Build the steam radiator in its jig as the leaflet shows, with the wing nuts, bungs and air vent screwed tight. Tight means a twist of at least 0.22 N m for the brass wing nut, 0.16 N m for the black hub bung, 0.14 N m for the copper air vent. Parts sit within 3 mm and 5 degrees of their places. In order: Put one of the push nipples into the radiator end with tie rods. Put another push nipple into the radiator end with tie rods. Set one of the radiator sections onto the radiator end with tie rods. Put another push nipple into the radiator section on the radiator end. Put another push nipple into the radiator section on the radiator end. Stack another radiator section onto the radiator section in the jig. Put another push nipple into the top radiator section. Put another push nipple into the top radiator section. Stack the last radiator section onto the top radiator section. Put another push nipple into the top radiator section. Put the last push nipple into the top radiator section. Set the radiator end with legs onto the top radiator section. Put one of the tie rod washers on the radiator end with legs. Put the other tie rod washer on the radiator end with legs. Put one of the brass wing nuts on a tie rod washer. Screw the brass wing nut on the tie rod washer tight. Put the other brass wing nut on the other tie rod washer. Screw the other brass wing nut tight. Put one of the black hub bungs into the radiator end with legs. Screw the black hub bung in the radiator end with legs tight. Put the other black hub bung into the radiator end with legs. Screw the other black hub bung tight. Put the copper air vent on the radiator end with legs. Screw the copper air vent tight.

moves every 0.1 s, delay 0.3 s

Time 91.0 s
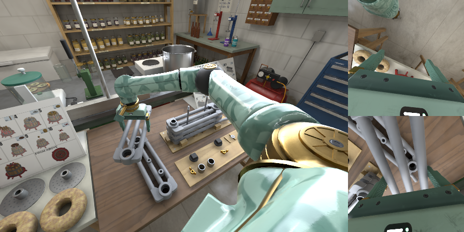C540 R460613364500600499400500504100e529547352 L392575199500600500431500428110e404549133 E454540

R542467524500517501500e537484499
R543469522501517500500e537487497
R543468520501517500500e533488496
R545468518500517500500e534489494
R545468516500517501500e534490492
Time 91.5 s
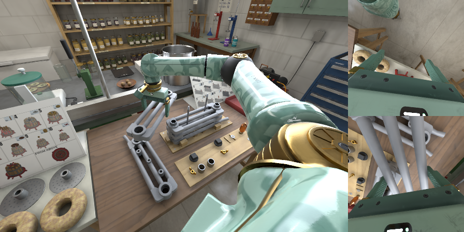C540 R482600378500600499407500537100e548540353 L392575199500600500431500428110e404549133 E454540

R546469515501517500500e534493490
R546469514501517500500e529494491
R546469514500517500500e527495490
R542471514500516501500e523496491
R539475513501515500500e519498491
